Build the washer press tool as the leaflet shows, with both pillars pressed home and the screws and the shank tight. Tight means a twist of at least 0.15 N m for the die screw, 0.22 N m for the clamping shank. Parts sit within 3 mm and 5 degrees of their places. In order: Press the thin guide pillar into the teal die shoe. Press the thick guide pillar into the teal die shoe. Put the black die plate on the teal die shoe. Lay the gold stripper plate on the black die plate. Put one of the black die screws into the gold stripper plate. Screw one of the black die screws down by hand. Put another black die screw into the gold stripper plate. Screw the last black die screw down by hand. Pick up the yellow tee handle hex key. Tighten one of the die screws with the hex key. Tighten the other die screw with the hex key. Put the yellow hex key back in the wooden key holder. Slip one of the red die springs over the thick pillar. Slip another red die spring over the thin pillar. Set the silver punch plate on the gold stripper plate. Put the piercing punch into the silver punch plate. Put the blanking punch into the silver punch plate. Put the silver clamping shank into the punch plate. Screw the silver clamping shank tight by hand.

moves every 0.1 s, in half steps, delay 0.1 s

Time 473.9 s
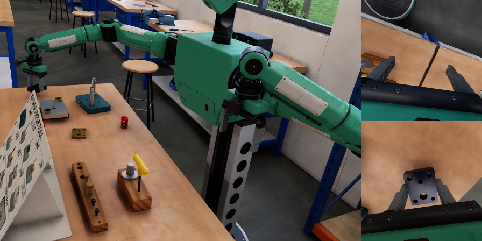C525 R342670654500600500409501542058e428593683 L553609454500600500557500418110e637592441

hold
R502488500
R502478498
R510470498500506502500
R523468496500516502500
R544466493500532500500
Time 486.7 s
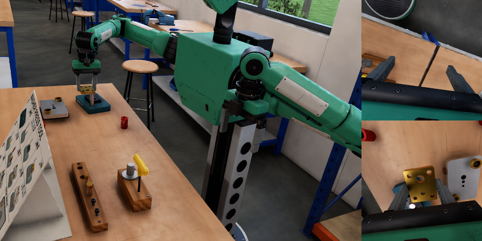C525 R416643611500600499410500456058e443590701 L553609454500600500557500418110e637592441

R501466599502486500500
R502474593502486500500
R501488587500486500500e566542543
R500504579500488500500e561542536
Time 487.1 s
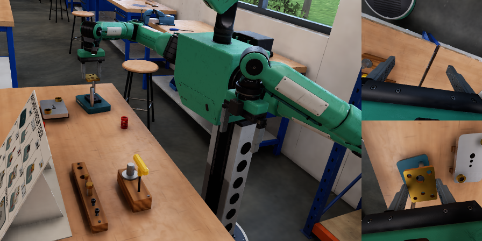C525 R416638634500600499416500445058e459599713 L553609454500600500557500418110e637592441

R501528559502490500500
R500548536502494500500
R501564518
R501568506
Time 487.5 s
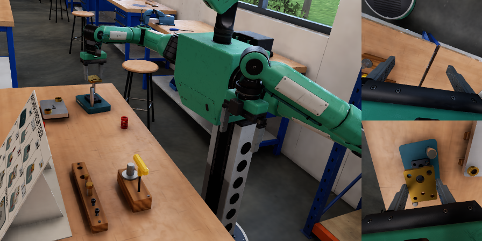C525 R415648641500600500418500442058e467603717 L553609454500600500557500418110e637592441

R500564500
R500554500e500502500
R502536502
R502520502
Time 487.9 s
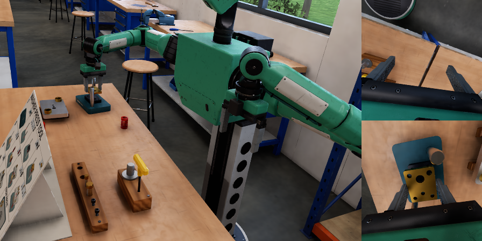C525 R415661641500600500418500442058e468603718 L553609454500600500557500418110e637592441

hold
R502498500
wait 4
R502496498
hold
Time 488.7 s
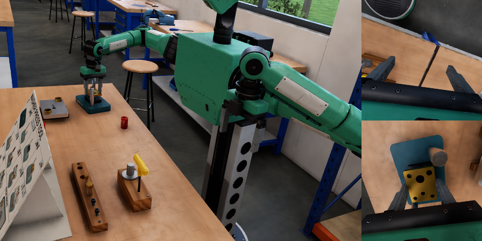C525 R415662641500600500418500442058e467603718 L553609454500600500557500418110e637592441

hold
hold
R500504502
R499510504500498500500
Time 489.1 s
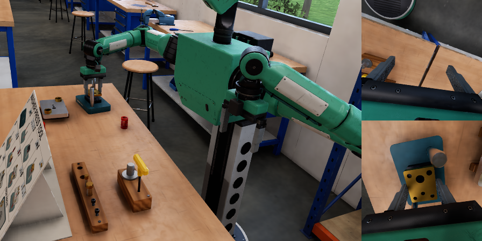C525 R415663641500600500419500442058e467603718 L553609454500600500557500418110e637592441

R499512504
R500512502
R500514500
R500514500
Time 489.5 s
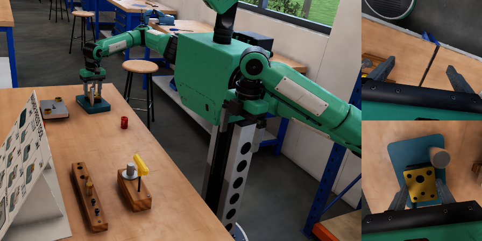C525 R415666641501600500419501442058e467602717 L553609454500600500557500418110e637592441

R500510500
hold
hold
hold
R500500502500500502515
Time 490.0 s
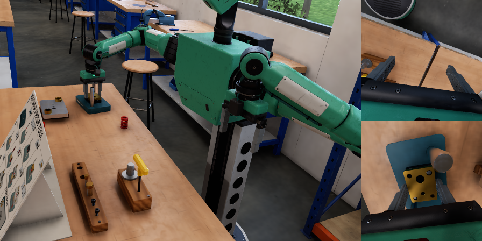C525 R415667641501600500419501442058e466602717 L553609454500600500557500418110e637592441

R500500502500500502513
hold
R502500500
R502494500
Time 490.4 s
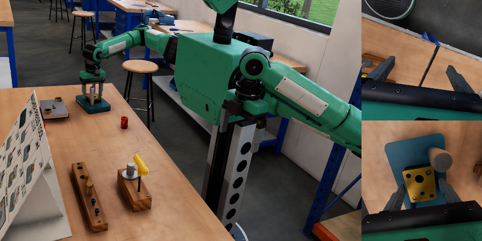C525 R414667641500600500419500442071e466602717 L553609454500600500557500418110e637592441

R504486501
R504470501
R502452502
R502436502e502508500
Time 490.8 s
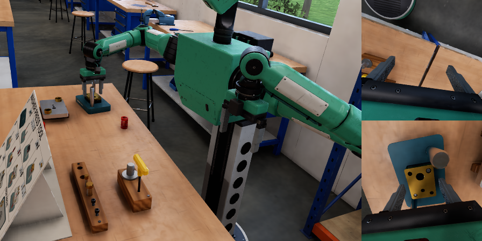C525 R414661641500600500419500442071e467602718 L553609454500600500557500418110e637592441

R502428500e496508497
R502430500e494504497
R502438500
R502454500
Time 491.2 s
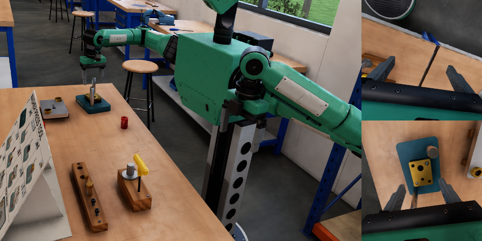C525 R415646641499600500419499442071e467603717 L553609454500600500557500418110e637592441

R504470501
R502482500
hold
hold
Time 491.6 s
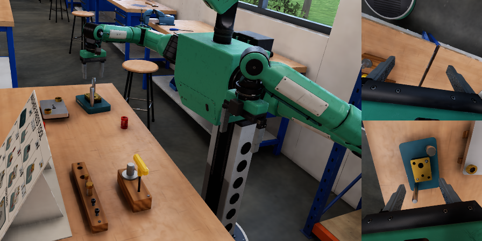C525 R415642641500600500419500442071e466603717 L553609454500600500557500418110e637592441

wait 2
B500501500
B500507499
B500519496
R505496497500500500500 B501532493
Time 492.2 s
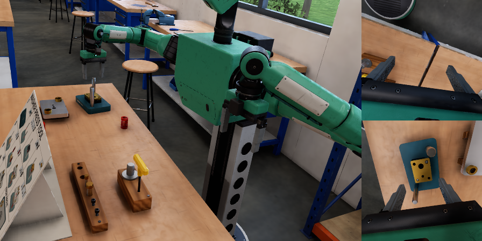C525 R416643640500600500418500442071e469603714 L554608452501600500557499418110e638592438

B501544491
B501553489
B501558488
B502560487
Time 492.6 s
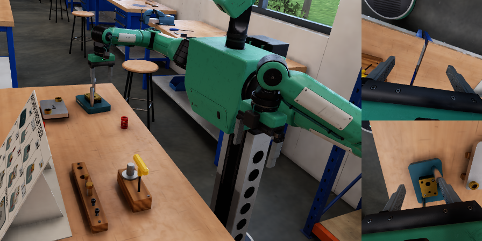C525 R431642624500600500417500445071e485603699 L563609432500600500554500416110e646592417

B502560487
B502556488
B501549490
B501540492
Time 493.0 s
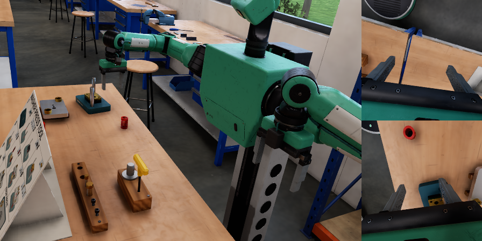C525 R446642608500600500415500448071e502603681 L570609411500600500551500414110e652592393

B500528494
B500514497
hold
hold
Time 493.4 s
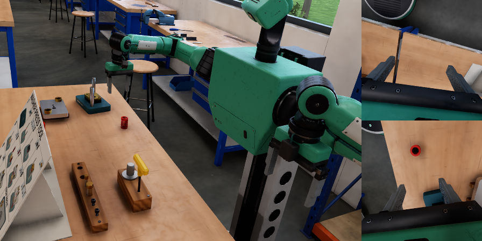C525 R451642603500600500414500449071e508603675 L573609405500600500550500413110e654592386

hold
hold
hold
R503494490
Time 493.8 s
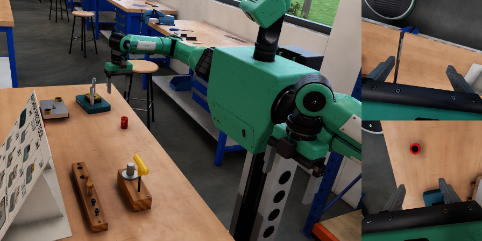C525 R450642604500600500414500449071e508603675 L573609406500600500550500413110e655592386

R502492478500500500460
R501496456500500500460
R503500432500500500466
R505504406500498500500
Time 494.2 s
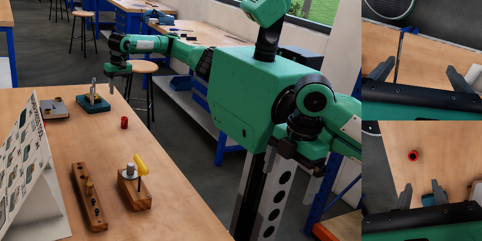C525 R450642594500600500414500449030e500599672 L572609406500600500550500413110e655592386

R508506390
R508506386
R506506384498498500500e405450421
R506506384
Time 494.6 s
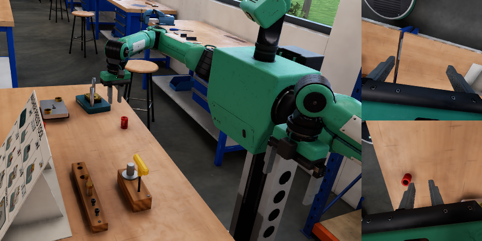C525 R452644566500600501415501447029e479588658 L572609406500600500550500413110e655592386

R508508384
R510510382500498500500
R510508382e426466390
R510508384498498502500e436470387
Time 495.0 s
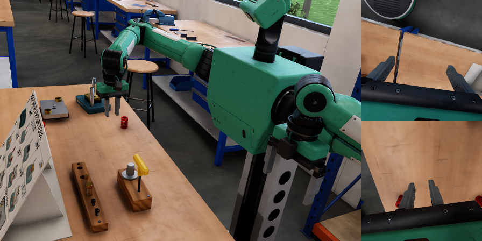C525 R454646540500600501416501446029e461580635 L572609406500600500550500413110e655592386

R508506388e446478388
R506506390498498500500e454486386
R504510388e460492383
R504510388e468496381
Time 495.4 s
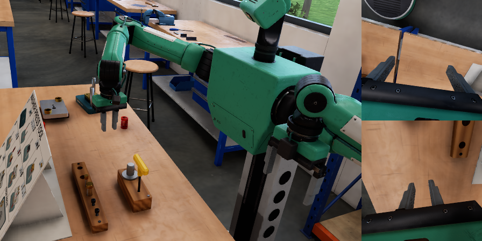C525 R455648515500600501416501446029e451576609 L572609406500600500550500413110e655592386

R504506386498498502500e476498382
R504510384e485504379
R502512380e491508375
R498512382498498500500e499512380
